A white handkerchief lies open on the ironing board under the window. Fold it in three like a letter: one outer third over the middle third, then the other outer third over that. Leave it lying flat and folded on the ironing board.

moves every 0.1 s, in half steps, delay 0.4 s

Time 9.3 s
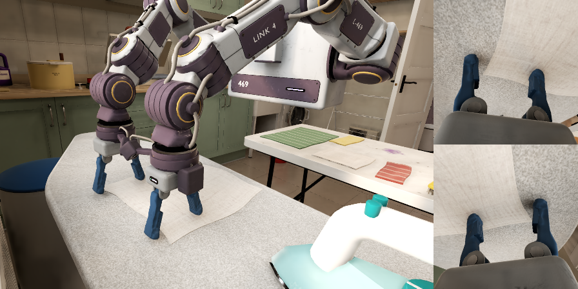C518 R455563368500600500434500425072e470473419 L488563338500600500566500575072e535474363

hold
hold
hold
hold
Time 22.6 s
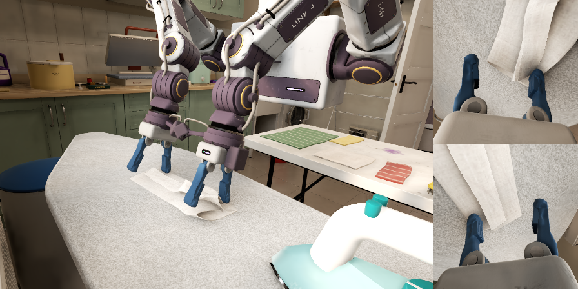C518 R467559379475593473439464430072e467461428 L500559349476593473562536570072e549460358

R476482472 L476484472
R472490470502500496500 L471490468503500498500
R470496466504500495500 L470498466507500496500
R469504465508500493500 L469504465508500493500
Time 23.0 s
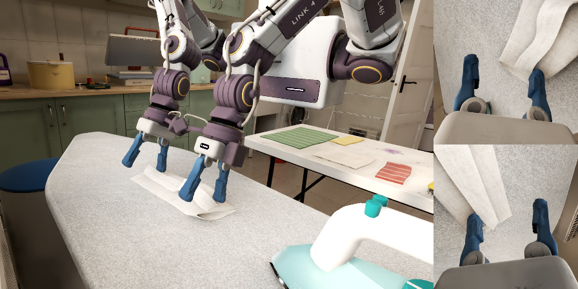C518 R464556376473592470440460431072e468460428 L497556345474592470561540569072e549459359

R469504465509500492500 L469506465509500492500
R472498470509500492500 L474498469509500492500
R478488476509500492500 L478488476509500492500
R486488485 L486486485
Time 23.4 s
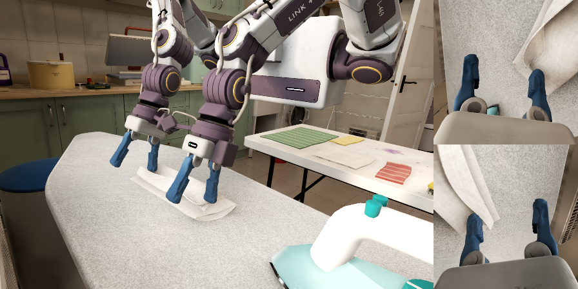C518 R460555371475593472439463430072e468461427 L492555341476593472561537570072e548461358

L493490492
R498496497
hold
hold
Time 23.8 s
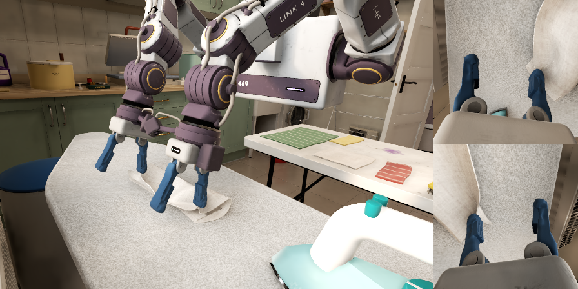C518 R456554367479595477437469429072e468463426 L489554336480595477563531571072e546463359

hold
hold
R502476503506500494500 L504476502506500494500
R504452511513500487500 L509450506514500489500
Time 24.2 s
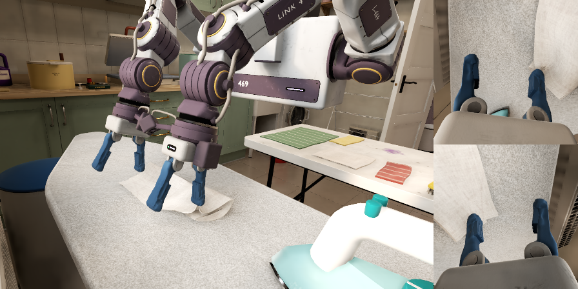C518 R456553366479595478437469428072e468463425 L488553336480595477563530572072e545463359

R511422526519500481500 L523420514520500483500
R520404544523500479500e502450541 L539404526524500481500e538448512
R533398566524500478500e501440556 L562398540524500478500e553438515
R541400587524500478500 L581400554524502478500e568434515
R549410601521500480500 L596410561521502480500
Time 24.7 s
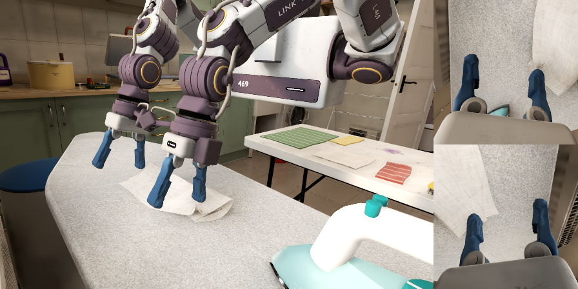C518 R456550367482597481436474428072e468460427 L489549337483597481564526573072e547460360

R552422609517500482500 L601422567518500484500
R549442604513500487500 L597442563513500487500
R541460587511500491500 L580462555
R528480558 L554480535506500494500
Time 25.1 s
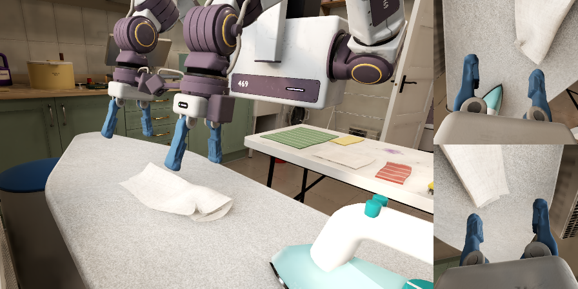C518 R461534377493599492434490425072e468451437 L498534342493599492566510574072e556450362

R515490533 L530490519
hold
hold
hold
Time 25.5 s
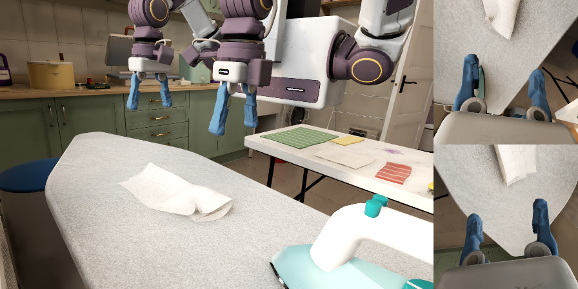C518 R468525392500600498434498425072e467444449 L512525351499600499566502575072e568443364

hold
hold
hold
hold
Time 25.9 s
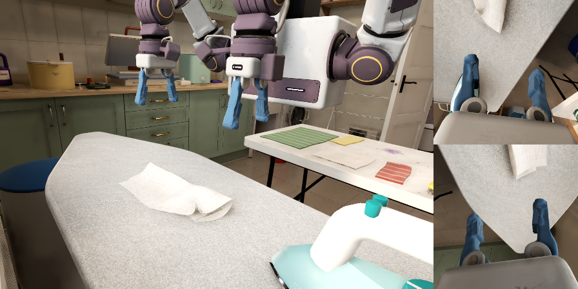C518 R469525394500600500434500425072e467444450 L515525353500600500566500575072e569443364

hold
hold
hold
hold
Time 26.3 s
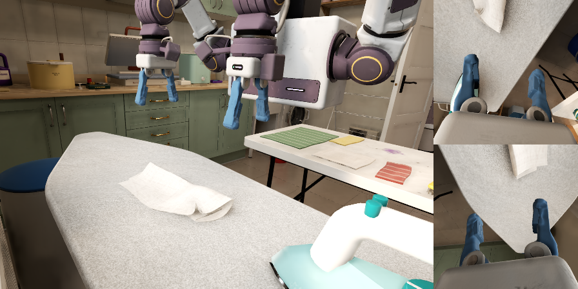C518 R469525394500600500434500425072e467444450 L515525353500600500566500575072e569443364

hold
hold
hold
hold
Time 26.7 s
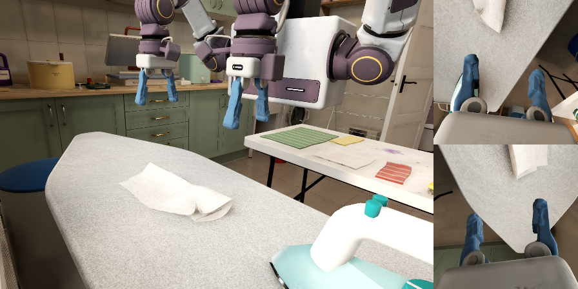C518 R469525394500600500434500425072e467444450 L515525353500600500566500575072e569443364

done
